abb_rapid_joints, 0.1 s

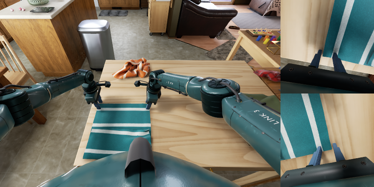R joints 69 0 -107 30 -77 58 -61, 574 -43 817, 1 17 -98, 100 -1 0, 36. L joints 63 23 -87 43 83 -65 -71, 574 233 817, 0 -9 -100, -100 0 0, 36. Torso joints 500. Base. Head 0 48. Camera 108 0 1426, 67 0 -74, 0 -100 0
T_ROB_R: MoveAbsJ [68.6,-0.5,-107.1,29.9,-77.0,57.9,-61.5], vmax, fine, tool0;
T_ROB_R: g_MoveTo 36.4;
T_ROB_L: MoveAbsJ [63.2,23.5,-86.6,43.4,83.3,-65.5,-70.7], vmax, fine, tool0;
T_ROB_L: g_MoveTo 36.0;
Set_torso [499.5];
Set_base [0.0,0.0,0.0];
Set_head [0.0,48.0];

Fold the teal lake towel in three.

T_ROB_R: MoveAbsJ [67.8,-1.8,-106.7,27.1,-76.7,58.0,-63.0], vmax, fine, tool0;
T_ROB_L: MoveAbsJ [62.9,22.6,-86.5,41.8,83.4,-65.1,-71.4], vmax, fine, tool0;
Set_head [0.1,47.9];
